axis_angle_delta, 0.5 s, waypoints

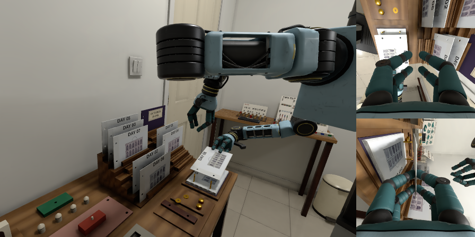R 383 99 97, -25 95 -16, -7 15 99, 0, tips 18 -5 130, 19 6 130, -19 5 130, -19 -5 130. L 378 244 241, 19 9 -98, 89 42 21, 12, tips 19 14 131, 19 -14 131, -19 -14 131, -19 14 131. Base. Camera -101 684 454, 78 -56 -28, -56 -83 8

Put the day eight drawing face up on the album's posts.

right position: -0.5 1.4 -0.3; rotation: 0.99 0.04 -0.16 0.1; thumb: 0.0 2.8 -2.1; index: 0.0 -4.0 -3.7; middle: 0.0 -4.0 -3.7; ring: 0.0 4.0 -3.7
left position: 2.0 4.7 0.0; rotation: 0.41 -0.91 -0.02 2.2; gripper: 1.2; thumb: 0.0 0.0 0.0; index: 0.0 0.0 0.0; middle: 0.0 0.0 0.0; ring: 0.0 0.1 0.0
base: 0.0 0.0 0.0
